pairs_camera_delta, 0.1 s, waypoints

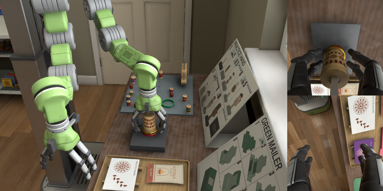R -220 209 885, 4 84 54, 94 14 -30, 126, tips 18 -74 147, 18 74 147, -18 74 147, -18 -74 147. L 23 121 1153, 5 85 53, 99 3 -14, 65, tips 19 41 147, 18 -41 147, -18 -41 147, -18 40 146. Base. Camera 771, -5 -85 -53

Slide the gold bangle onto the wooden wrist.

R: position x=+1 y=+0 z=+0 rotation rx=-0.1 ry=-0.8 rz=-0.5 index index_x=+0 index_y=+0 index_z=+0 middle middle_x=+0 middle_y=+0 middle_z=+0 | L: position x=+0 y=+0 z=+0 rotation rx=+0.0 ry=+0.0 rz=+0.1 grip=+1 thumb thumb_x=+0 thumb_y=+0 thumb_z=+0 index index_x=+0 index_y=-1 index_z=+0 middle middle_x=+0 middle_y=+0 middle_z=+0 ring ring_x=+0 ring_y=+0 ring_z=+0
